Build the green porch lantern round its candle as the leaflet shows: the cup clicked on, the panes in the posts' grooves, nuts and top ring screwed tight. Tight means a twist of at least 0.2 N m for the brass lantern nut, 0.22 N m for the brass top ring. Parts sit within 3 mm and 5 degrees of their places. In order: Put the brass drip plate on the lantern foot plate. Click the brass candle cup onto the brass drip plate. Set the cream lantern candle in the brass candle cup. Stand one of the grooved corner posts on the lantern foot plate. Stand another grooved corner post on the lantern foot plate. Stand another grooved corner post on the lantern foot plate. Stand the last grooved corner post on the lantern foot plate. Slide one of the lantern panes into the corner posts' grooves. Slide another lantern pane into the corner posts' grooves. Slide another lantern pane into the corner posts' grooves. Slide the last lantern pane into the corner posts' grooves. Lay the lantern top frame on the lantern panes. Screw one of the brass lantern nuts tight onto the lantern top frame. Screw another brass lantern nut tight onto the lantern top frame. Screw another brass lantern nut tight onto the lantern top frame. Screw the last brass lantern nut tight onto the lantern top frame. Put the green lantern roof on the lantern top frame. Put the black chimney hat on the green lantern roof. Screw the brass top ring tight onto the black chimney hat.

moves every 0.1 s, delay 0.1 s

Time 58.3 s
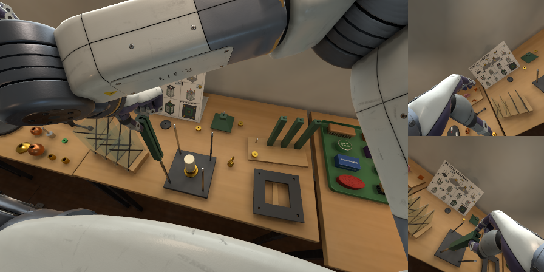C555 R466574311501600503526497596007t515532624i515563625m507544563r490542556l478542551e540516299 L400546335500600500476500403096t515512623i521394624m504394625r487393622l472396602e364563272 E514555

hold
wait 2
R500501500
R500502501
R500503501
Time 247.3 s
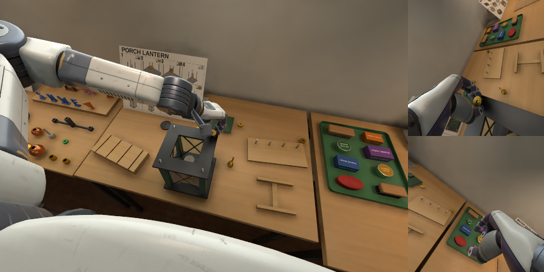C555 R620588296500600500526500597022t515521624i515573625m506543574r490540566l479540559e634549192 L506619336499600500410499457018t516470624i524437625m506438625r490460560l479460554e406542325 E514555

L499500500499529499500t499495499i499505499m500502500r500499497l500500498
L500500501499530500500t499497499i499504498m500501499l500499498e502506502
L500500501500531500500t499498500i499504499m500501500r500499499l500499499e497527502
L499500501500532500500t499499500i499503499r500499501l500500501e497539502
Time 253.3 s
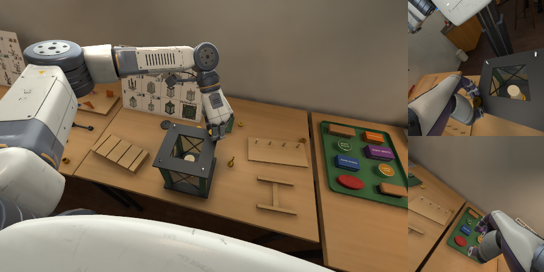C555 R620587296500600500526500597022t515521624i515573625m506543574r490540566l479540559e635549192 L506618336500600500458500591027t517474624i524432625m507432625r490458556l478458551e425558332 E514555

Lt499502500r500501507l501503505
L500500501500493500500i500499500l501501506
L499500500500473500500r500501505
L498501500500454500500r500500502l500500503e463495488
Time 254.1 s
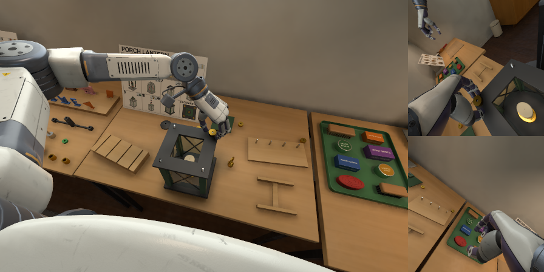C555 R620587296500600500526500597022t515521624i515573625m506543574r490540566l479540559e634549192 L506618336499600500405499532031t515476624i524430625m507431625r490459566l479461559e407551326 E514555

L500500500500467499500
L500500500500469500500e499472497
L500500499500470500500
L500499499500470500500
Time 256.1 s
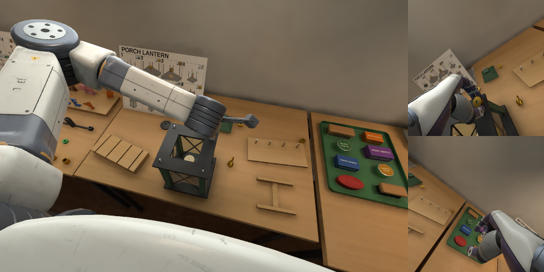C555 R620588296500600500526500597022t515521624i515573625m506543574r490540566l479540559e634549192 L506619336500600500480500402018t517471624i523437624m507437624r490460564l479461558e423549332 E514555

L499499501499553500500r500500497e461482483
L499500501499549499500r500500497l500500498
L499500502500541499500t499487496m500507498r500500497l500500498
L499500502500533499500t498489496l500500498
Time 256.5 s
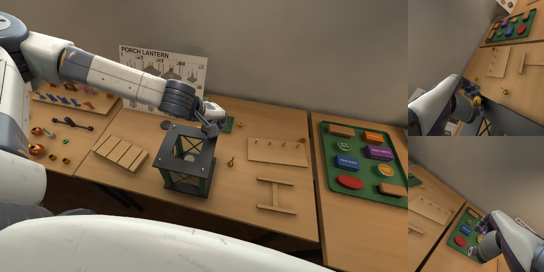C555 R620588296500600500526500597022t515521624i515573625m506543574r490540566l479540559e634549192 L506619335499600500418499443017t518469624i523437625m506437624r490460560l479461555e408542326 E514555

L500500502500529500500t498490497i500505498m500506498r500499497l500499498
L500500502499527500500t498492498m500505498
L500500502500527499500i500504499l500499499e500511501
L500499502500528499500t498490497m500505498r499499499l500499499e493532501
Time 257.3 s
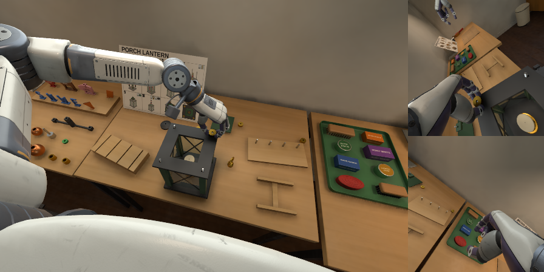C555 R620587296500600500526500597022t515521624i515573625m506543574r490540566l479540559e634549192 L506618336499600500405499531017t517469624i524437625m506436625r490458556l478459551e409553327 E514555

L500500501499556499500t498492497i499505498
L501500501499558499500t498494498i499504499m500504499r500499500
L501500501499557500500t500498500i500501500m500502500e550504514
L501499501499553500500t500501500i500499500m500499500r500501500
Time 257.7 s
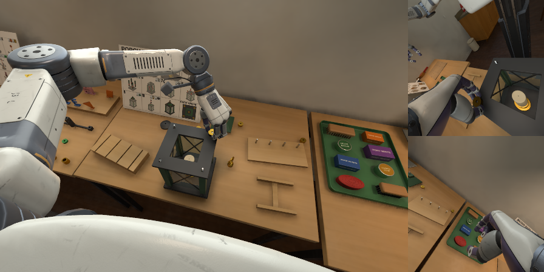C555 R620587296500600500526500597022t515521624i515573625m506543574r490540566l479540559e634549192 L506618336500600501446499584018t517470624i523437625m506436625r490457556l478459551e421559331 E514555

L501499501499517500500t500503500i500497500m500497500r500501500e517497504
L500500500500474501500t499504500i500495500m500495500
L498500500500450501500m500496500
L498499500500445499500t500502500i500497500r500500501l500500501e452495486
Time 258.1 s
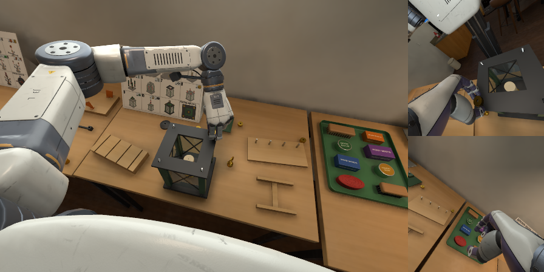C555 R619588296500600500526500597022t515521624i515573625m506543574r490540566l479540559e633549192 L505618336499600500468499595024t517473624i523434625m506434625r490458556l478459551e426558332 E514555

L500499500500444499500t499502500m500499500r500501504l501502503
L502499500500445499500m500499500r500501503l501502505
L502499499500452499500r500501507l500501504e472480488
L501499499500458499500t499501500l500500502
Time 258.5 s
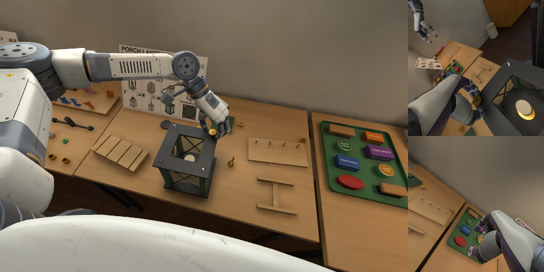C555 R620587296500600500526500597022t515521624i515573625m506543574r490540566l479540559e634549192 L506618336499600500411499545029t516475624i523431625m506431625r490459559l479460554e410556327 E514555

L500499499500463499500l500500502
L500500499500465499500r500500502e491492495
Re500496500 L500500499500465500500r500500502l500500502e492510496
L501500499500465500500e494527496
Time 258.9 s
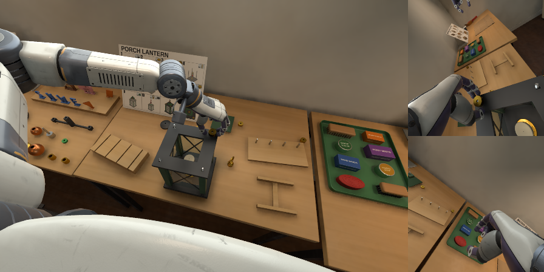C555 R620587296500600500526500597022t515521624i515573625m506543574r490540566l479540559e634549192 L506618336500600500401499485030t516476624i523431625m506431625r490460565l478461557e403550323 E514555

L501501500500461500500l501500502e500542497
L500500502501453500500e510546500
L500500502501445500500t499496500i500505500m500505500
L501499501501442500500l500500501
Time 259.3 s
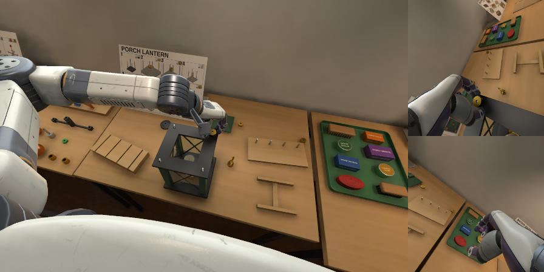C555 R620587296500600500526500597022t515521624i515573625m506543574r490540566l479540559e634549192 L506618336499600499421499439030t516476624i523431625m506431625r490460566l479461559e403563323 E514555

L501499500501463500500i500505500m500505500
L501500500501504501500t500496500
L500501500500538501500t501497499e474483491
L498500501500551501500t501491498i500503499m500503499r500500498l500500498
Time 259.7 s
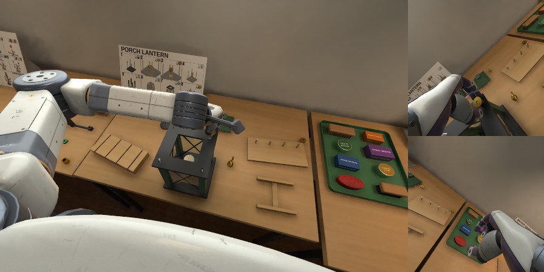C555 R619588296500600500526500597022t515521624i515573625m506543574r490540566l479540559e633549192 L506618336500600500456500410022t515473624i524436625m506436625r490460566l479461560e411570325 E514555

L498500501500551500500t501485496i499506498m500506498r500500497l501500497e474478490
L500500501499546500500i499508497m500506497
L501500501499542499500t500488497i498511497m500507497r500500497l501499497e494482499
L501499500499542499500t499488497r500500497
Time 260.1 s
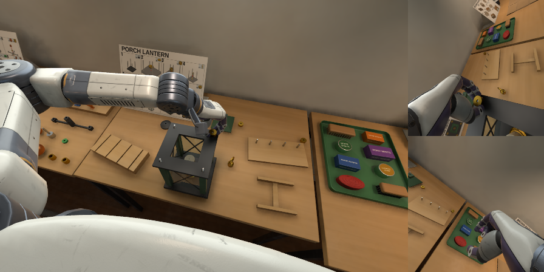C555 R620587296500600500526500597022t515521624i515573625m506543574r490540566l479540559e634549192 L506618336498600500406498466017t517469624i524436625m506438624r490460563l479461557e402559322 E514555

L500499500500541499500i499509498l500500498
L500500500500541499500t498491498i499507498m500504499r500500498l500500498e513510506
L500500500500544499500t499497499i500503499m500501499r500500501l501500500
L500500499499547500500t499501500i500499500m500499500l500500501
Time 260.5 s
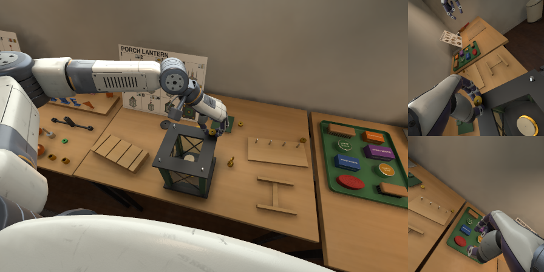C555 R620587296500600500526500597022t515521624i515573625m506543574r490540566l479540559e634549192 L506618336499600500401499516017t518469624i524436625m506438624r490460560l479460554e404559324 E514555

L500499499499535500500t499503500i500497500m500497500
L500499500500516499500t498504500i500495500m500496500
hold
hold
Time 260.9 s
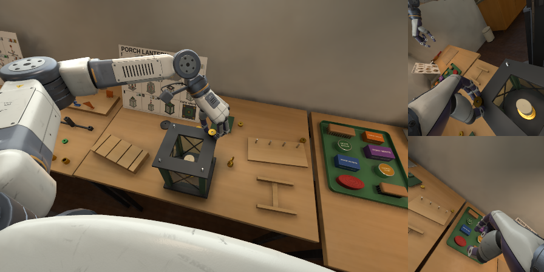C555 R620587296500600500526500597022t515521624i515573625m506543574r490540566l479540559e634549192 L506618336500600500419500559024t518473624i524433625m506435625r490460562l479460555e412563327 E514555

Lt499502500m500498500r500500502l500500502
Lt499502500m500498500l501501502
Lt498504500i500497500m500496500r500500502l501501503
Lm500496501r500500502l500500502
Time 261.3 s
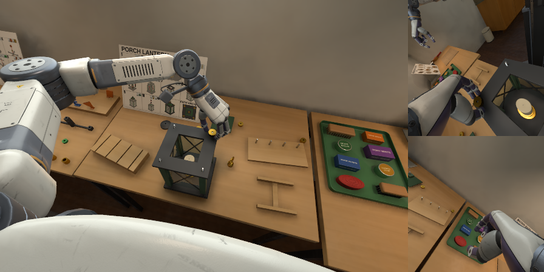C555 R620587296500600500526500597022t515521624i515573625m506543574r490540566l479540559e634549192 L506618336500600500419500559029t516475624i524431625m506431625r490460564l479461557e412564327 E514555

Lt499503500r500500502l500500502
hold
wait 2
Lt500494500i500506500m500506500
Lt500497500i500503500m500502500
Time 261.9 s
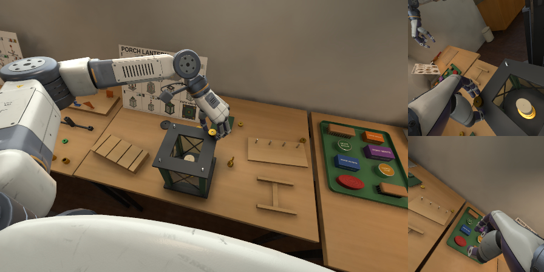C555 R620587296500600500526500597022t515521624i515573625m506543574r490540566l479540559e634549192 L506618336500600500419500559035t515478624i524428625m506428626r490460566l479461559e412564327 E514555

Lt501487498i499506499m500506498r500500499l500500499
Lt500496500i500505500m500506500r500500501l500500501
Lm500505500l500500501
Lt499504501i500504501m500503501r500500501l500500501
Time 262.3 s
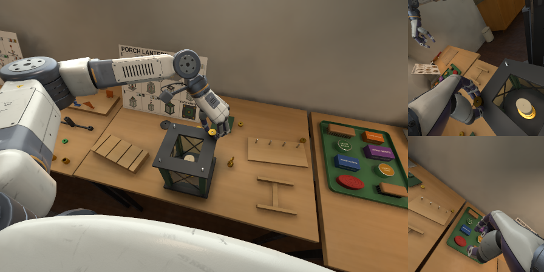C555 R620587296500600500526500597022t515521624i515573625m506543574r490540566l479540559e634549192 L506618336500600500419500559021t516471624i523434625m506434625r490460565l479461559e412564327 E514555

L500501500500501501500t500497499i499502499m500502499
L500501500500508500500t501484495i499508497m500507496r500500497l500500498
L500501501500515500500t503472490i498513495m500512494l501500497
L501500501500518500500t503471489i498515495m500514494r500500497
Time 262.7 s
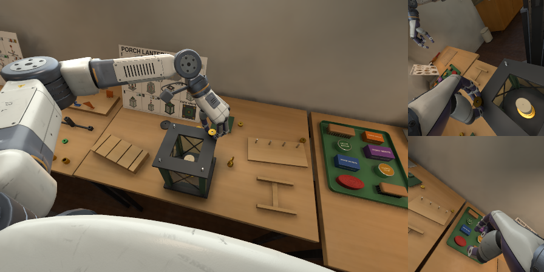C555 R620587296500600500526500597022t515521624i515573625m506543574r490540566l479540559e634549192 L506618336500600500424500565018t516470623i524436625m506438624r490460565l478461559e414564328 E514555

L501499501500519500500t502472489i498516495r500500497l501499497
L501500500500520500500i497517494r500500497
L500500500500520500500r500500497l500500498
L500500500500519500500t497473489i497516494r500500497l500500498e518497506
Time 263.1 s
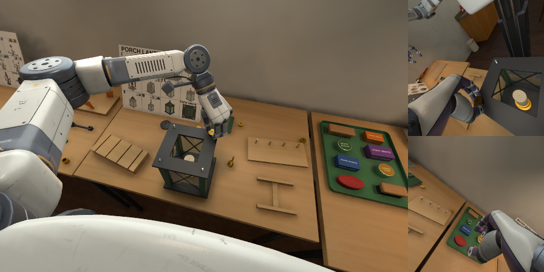C555 R620587296500600500526500597022t515521624i515573625m506543574r490540566l479540559e634549192 L506618336500600500442500581015t519468624i524436625m506439624r490460562l479460556e420565330 E514555

L500500500500518500500t496475489m499510495l500500498
L500500499500514501500t494476490r500499497l500499498
L499500499500510501500t494477491i498515495m500509496l500499498
L500499500500508500500t493477491l500499498
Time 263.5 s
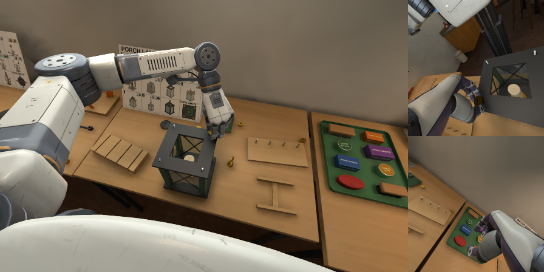C555 R620587296500600500526500597022t515521624i515573625m506543574r490540566l479540559e634549192 L506618336500600500464500593014t521468623i524437625m505440624r491460558l479460553e427564332 E514555

L500499500500507500500r499499499
L500500499500506500500t492478491i497514495r499499499l500499499
L500500499500506500500
L499500499500507500500t491479491m500508496r500499499
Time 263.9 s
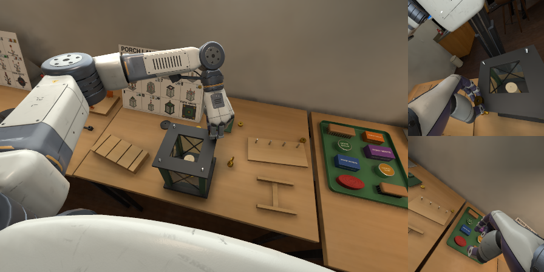C555 R620587296500600500526500597022t515521624i515573625m506543574r490540566l479540559e634549192 L506618336500600500473500596015t520468623i524436625m505440624r490458557l478459551e429564332 E514555

L500500500500507500500
L500500500500507500500
L500499499500507500500t492477491r500499499
L500499500500507500500t492476490i498515495m501509496
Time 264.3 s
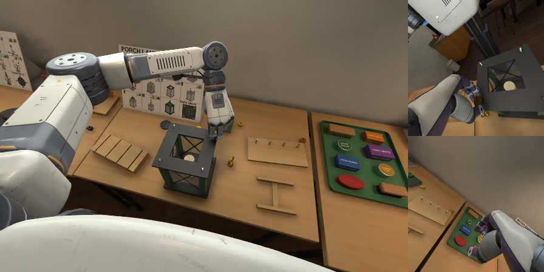C555 R620587296500600500526500597022t515521624i515573625m506543574r490540566l479540559e634549192 L506618336500600500481500598015t519468623i524436625m505440624r490458556l478458551e431564332 E514555

L500499500500507500500t496482494i499511496m501507497r500499500
Lt497494498i500504499m500502499r500501500
Lt500501500i500499500m500499500
L499500499500501500500t499503500i499497500m499497500
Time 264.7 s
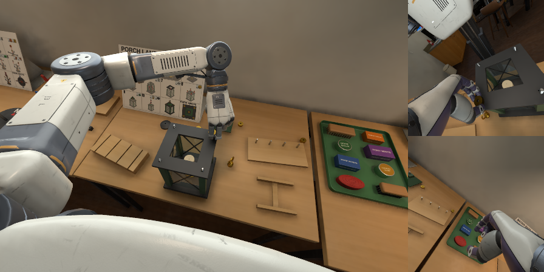C555 R620587296500600500526500597022t515521624i515573625m506543574r490540566l479540559e634549192 L506618336500600500488500599016t520469623i524436625m505440624r490457556l478458551e433564333 E514555

Lt499505500i499495500m500495500
Lt497508501i499493500m501490501r500502503l501502502
Lt496507501i500496500m501489501r500501506l501503503
Lt497504501m501494501r500501505l500501504
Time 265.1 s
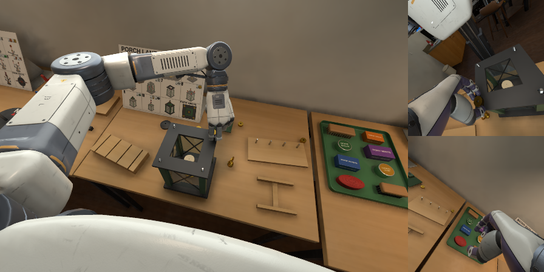C555 R620587296500600500526500597022t515521624i515573625m506543574r490540566l479540559e634549192 L506618336500600500489500599027t519474624i523430625m505434624r490459556l478459551e433564333 E514555

L500500500500496500500t498501500m501499500l500501503
L500500500500477500500r500499504e481498497
L499500500500456500500l500500502
L497500501501445500500l500500502
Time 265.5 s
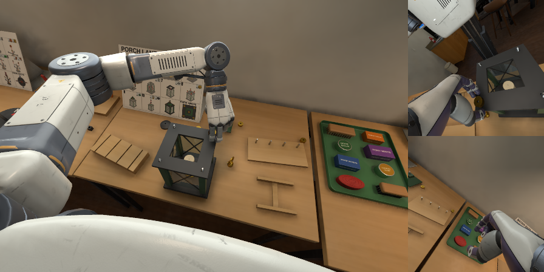C555 R619587296500600500526500597022t515521624i515573625m506543574r490540566l479540559e634549192 L506618336499600500469500595034t516478624i524429625m506428625r490459563l479461556e425564331 E514555

L497500500500446500500r500500502e451498484
L499499500500464499500l500500502
Lr500501501
Ll501500502
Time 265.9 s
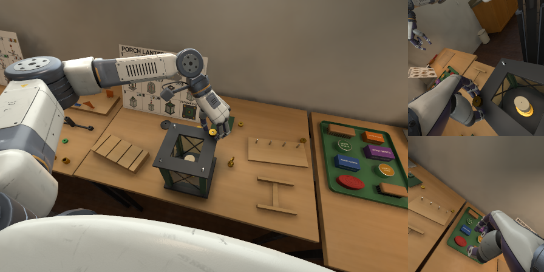C555 R620587296500600500526500597022t515521624i515573625m506543574r490540566l479540559e635549192 L506618336499600500421500561034t516478624i524429625m506429625r490459565l478461558e413564327 E514555

Lt499494500i500506500m500506500
Lt500498500i500502500m500501500
Lt501487497i499506498m500506498r500500498l500500499
Lt500496500i500505500m500505500r499500500l499500500
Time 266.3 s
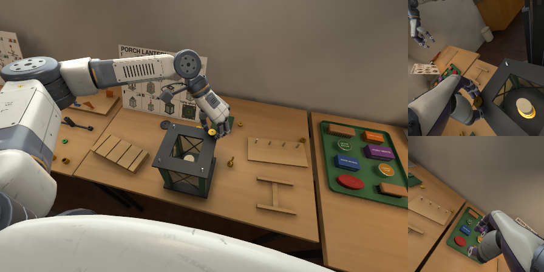C555 R620587296500600500526500597022t515521624i515573625m506543574r490540566l479540559e634549192 L506618336500600500420500560027t515474624i524432625m506432625r490460566l479461560e412564327 E514555

Li500503501m500504501l500500501
Lt499503501i501497501m500498501r500500501l500500501
Lt501489497i499502499m500503498r500500499l501500499
Lt502478492i499509496m499509495r500500497l501500497
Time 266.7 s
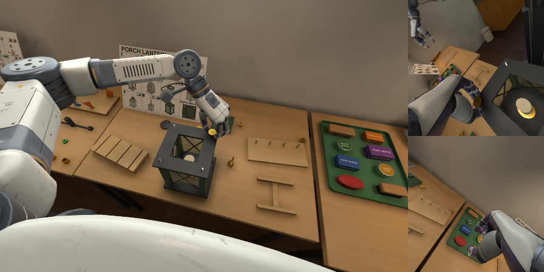C555 R620587296500600500526500597022t515521624i515573625m506543574r490540566l479540559e634549192 L506618336500600500420500560022t515472624i524435626m506435626r490460566l478461560e412564327 E514555

L500500500500501500500t503471488i498514495m499513494r500500497
L501499500500507500500r500500497l501500497
L501499500500514500500t502473489i498514496m500514495r500500497
L502499500500519500500l501500498
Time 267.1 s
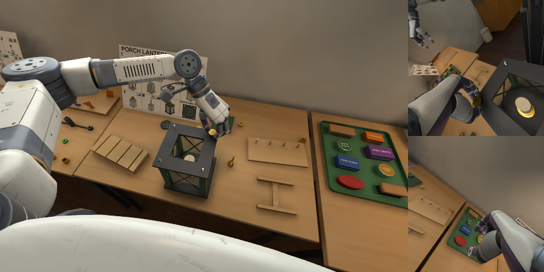C555 R620587296500600500526500597022t515521624i515573625m506543574r490540566l479540559e634549192 L506618336500600500424500565017t517468623i523436624m506436624r490460562l479461556e415564328 E514555

L502499500500520500500r500500497l500500498
L501499500500519500500t499472488l500500498e519498507
L501500500500519500500
L501500500500520500500t495472488m500510496r500499497l500499498
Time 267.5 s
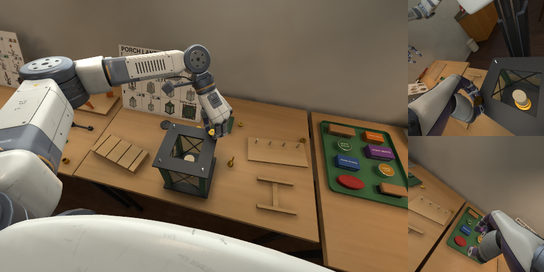C555 R620587296500600500526500597022t515521624i515573625m506543574r490540566l479540559e634549192 L506618336500600500444500583016t521468623i523435625m506438624r490460559l479461554e421564330 E514555

L500499499500519500500
L500500499500515501500t493472488l500499498
L499500498500510501500
L498499498500507500500t496474490m499506497r500499499l500499499
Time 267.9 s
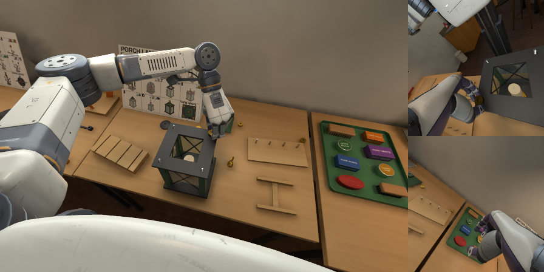C555 R619587296500600500526500597022t515521624i515573625m506543574r490540566l479540559e634549191 L507618336500600500465500594015t518468623i523435625m506441624r490459557l478460552e427565331 E514555

L498499498500507500500t495475490
L498500498500507500500t495476490i499515495m500505497r500498499l500499499
L500500499500500500500
Lt495477490
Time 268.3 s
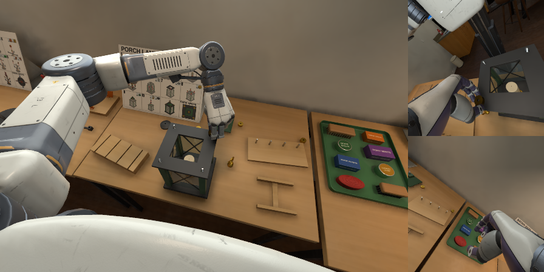C555 R620587296500600500526500597022t515521624i515573625m506543574r490540566l479540559e634549191 L507618336501600500472500596015t517468624i523434625m506441624r490458556l478459551e428565332 E514555

Li499514495
hold
L499499499
Lt497478492m500505498
Lt498489497i500507498m500502499
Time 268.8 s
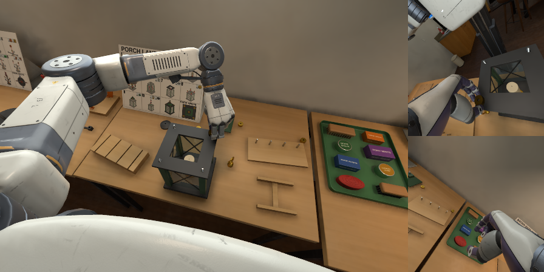C555 R620587296500600500526500597022t515521624i515573625m506543574r490540566l479540559e634549192 L507618336500600500470500595016t516468624i523434625m506440624r490457556l478458551e428565332 E514555

Lt500501500i500499500m500499500
Lt500502500i500498500m500498500
Lt500504500i500496500m500496500
Lt499510500i500490500m500488501r500501502l500501502
Lt499512500i500492500m500486501r500501504l500501503
Lt499508500i500497500m500491501r500503505l501502506
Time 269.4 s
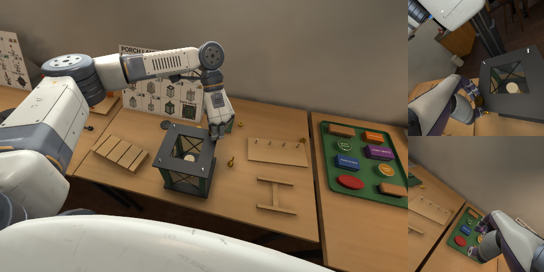C555 R620587296500600500526500597022t515521624i515573625m506543574r490540566l479540559e634549192 L507618336500600500470500595031t516476624i523427625m506432624r490458557l478459551e428565332 E514555

Lr500501506l500500504
Li500501500l500500502
Lr500500504l500500502
hold
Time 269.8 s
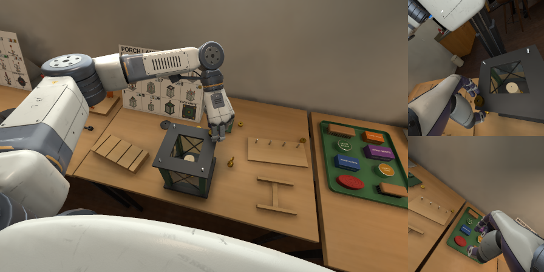C555 R620587296500600500526500597022t515521624i515573625m506543574r490540566l479540559e634549192 L507618336500600500470500595041t515481624i523426625m506426625r490460563l478460556e428565332 E514555

Lr500500502
Ll500500502
Ll501501502
L498501499t501492499i500504499m500504499l501501501
L497502498500496500500t500496500i500503500m500503500l501500501
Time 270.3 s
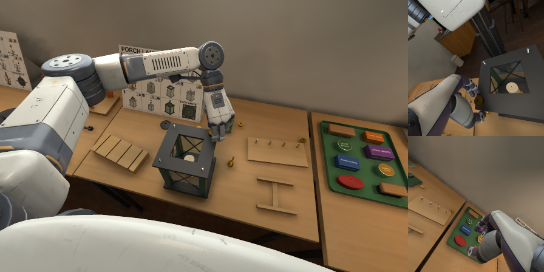C555 R620587296500600500526500597022t515521624i515573625m506543574r490540566l479540559e634549192 L507618336500600500470500595040t515481624i523426625m506426625r490460566l479461559e428565332 E514555

L498501499500481500500t501489499i500505500m500505499r500500499l500500499
L499500500500466500500t499502501i500498501m500499501r500500501l500500501
L499500500500458500500t500492499i500504499m500505499r500500499l500500499e464497489
L499500499500460500500t499504501i500499500m500499501r500500501l500500501
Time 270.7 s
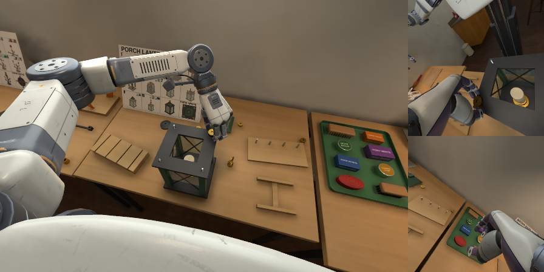C555 R620587296500600500526500597022t515521624i515573625m506543574r490540566l479540559e634549192 L506618336500600500441500581031t515475624i523429625m506429625r491460566l479461559e421566330 E514555

L500499499500475499500
hold
hold
hold
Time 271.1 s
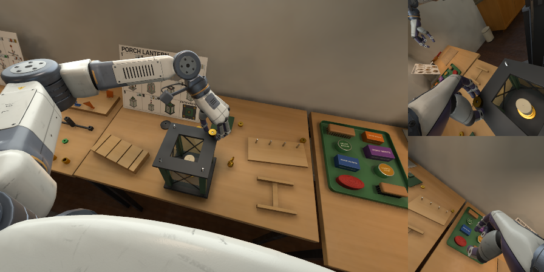C555 R620587296500600500526500597022t515521624i515573625m506543574r490540566l479540559e634549192 L506618336500600500419500559033t515477624i523429625m506429625r491460566l479461560e412565327 E514555

hold
hold
hold
L499500500
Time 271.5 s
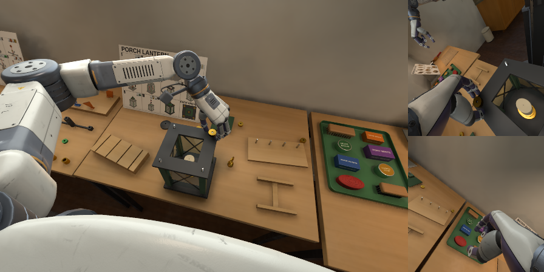C555 R620587296500600500526500597022t515521624i515573625m506543574r490540566l479540559e634549192 L506618336500600500420500560033t515477624i523429625m506429625r491460566l479461560e412565327 E514555

hold
L499500500
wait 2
Lt500498500m500501500
Lt500489500i500511500m500511500
Lt501491498i500504499m500504498r500500499l500500499
Lt500496500i500504500m500505500r499500500
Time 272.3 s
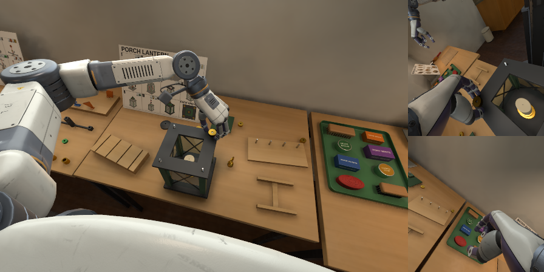C555 R620587296500600500526500597022t515521624i515573625m506543574r490540566l479540559e634549192 L506618336500600500420500560020t515470624i524435625m506435626r491460566l479461560e412565327 E514555

Lt500499500i500501500m500502499
Lt501487497i499508499m500509498r500500498l500500499
Lt503474490i498514496m499514494r500500497l501500497
Lt503473489m499515494
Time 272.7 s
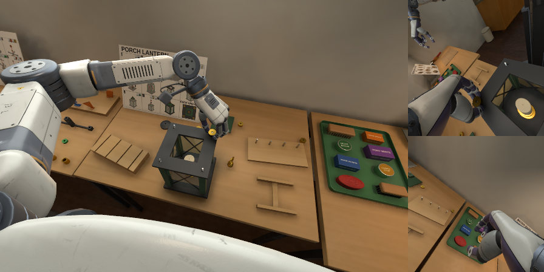C555 R620587296500600500526500597022t515521624i515573625m506543574r490540566l479540559e634549192 L506618336500600500420500560017t515469624i523437625m506436625r490460564l478461558e412565327 E514555

Lt503473489i498513496m499515494r500500497
L501500500500505500500r500500497l501499498
L501500501500512500500t503472488i498514495m500517493l501499498
L501500501500517500500m500516493r500500497l500499498
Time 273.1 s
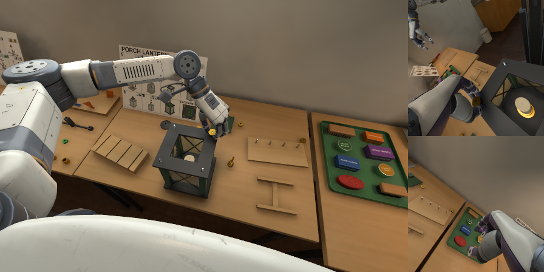C555 R620587296500600500526500597022t515521624i515573625m506543574r490540566l479540559e634549192 L506618336501600500423500563016t516468624i523438625m505436625r490460561l479460555e412565327 E514555

L501500501500519501500t501474489i499513495m500514494l500500498
L501500500500519501500t499475490i499512496m500512495r500499497l500500498
L501500500500519500500t497477491l500499498e519497507
L501500500500516500500t495478492i498512496m500510496r500499498
